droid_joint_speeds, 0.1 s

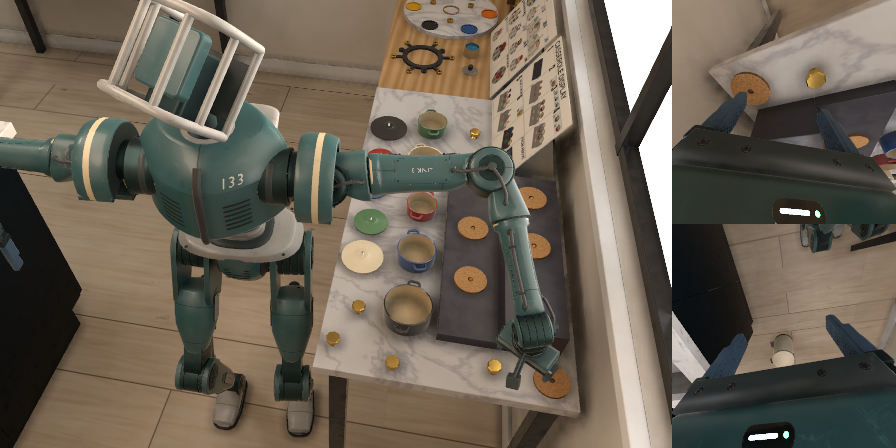R joints 44 92 -10 126 -67 116 -140, 275 -381 350, 0 0 -100, 0 100 0, 110. L joints 27 101 -60 85 90 -70 132, 232 666 92, -24 18 -95, -61 -79 1, 98. Torso joints 426. Base. Camera 877 322 1216, -66 -6 -75, -10 100 1

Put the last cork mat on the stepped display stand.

[0.00, -0.04, 0.02, 0.00, -0.01, 0.03, 0.02, 0.00, -0.01, -0.07, 0.03, -0.07, -0.04, -0.05, 0.07, 0.11, 0.000, 0.000, 0.000, 0.00]
